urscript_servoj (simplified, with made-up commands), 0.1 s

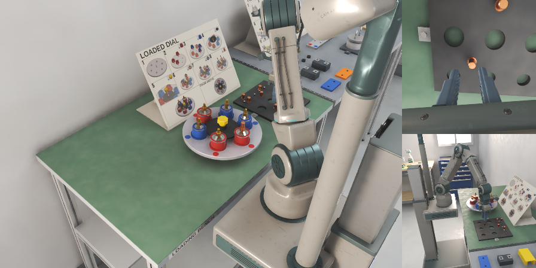R joints 29 29 -31 108 20 48 -78, 344 -382 71, -1 1 -100, 13 -99 -1, 27. Torso joints 487. Base. Camera -211 710 885, 50 -58 -64, -76 -65 0
servoj([0.5051, 0.5130, -0.5430, 1.8867, 0.3409, 0.8446, -1.3575])
rq_move(192)
set_torso([0.487])
set_base([0.000, 0.000, 0.0000])

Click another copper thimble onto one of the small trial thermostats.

servoj([0.5173, 0.5365, -0.5301, 1.8894, 0.3555, 0.8201, -1.3682])
set_base([0.000, 0.000, 0.0001])
